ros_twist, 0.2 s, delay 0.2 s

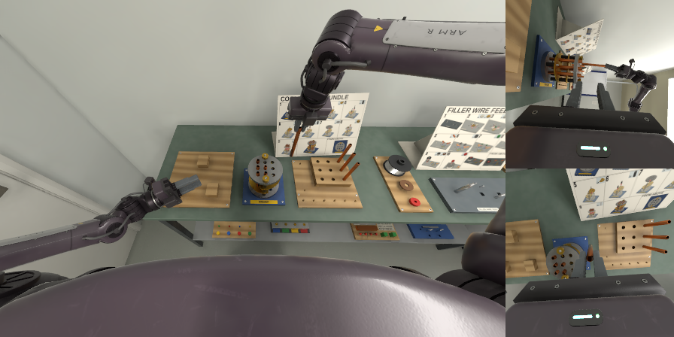R 561 -161 1163, 24 -1 -97, -2 -100 0, 13. L 416 197 1051, 48 -88 0, 0 0 100, 28. Base. Head 0 56. Camera 127 1 1563, 56 0 -83, 0 -100 0

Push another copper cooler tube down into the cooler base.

right_twist: {linear: {x: -0.058, y: 0.209, z: 0.034}, angular: {x: 0.00, y: 0.00, z: 0.00}}
right_gripper: {position: 0.008}
left_twist: {linear: {x: 0.000, y: 0.000, z: 0.000}, angular: {x: 0.00, y: 0.00, z: 0.00}}
left_gripper: {position: 0.028}
cmd_vel: {linear: {x: 0.000, y: 0.000}, angular: {z: 0.00}}
head: {pan: 0.00, tilt: 0.00}
